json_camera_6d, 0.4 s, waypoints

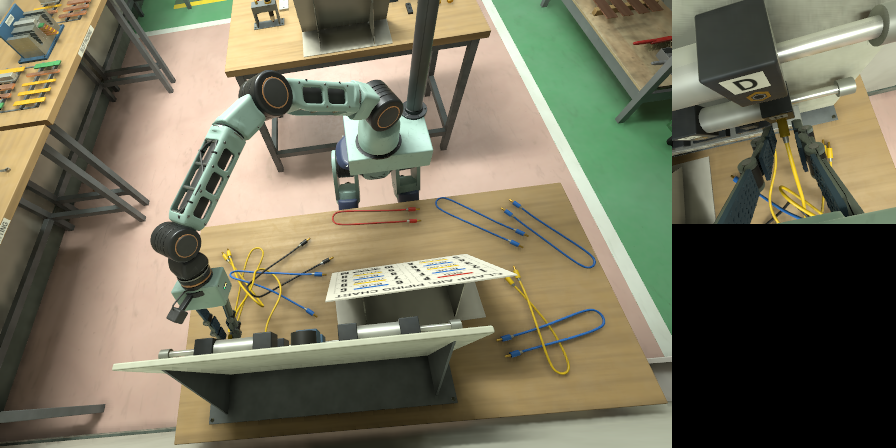R -256 259 757, 15 81 57, -99 15 6, 26. Base. Camera 967, -11 -45 -89
{"arm": {"position": [-0.256, 0.259, 0.757], "rotation": [0.038, 0.571, -0.820, -0.987, 0.148, 0.057], "gripper": 0.026}, "base": [0.000, 0.000, 0.000]}

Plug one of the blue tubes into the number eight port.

{"arm": {"position": [-0.251, 0.226, 0.744], "rotation": [0.086, 0.573, -0.815, -0.979, 0.199, 0.036], "gripper": 0.026}, "base": [0.000, 0.000, 0.000]}
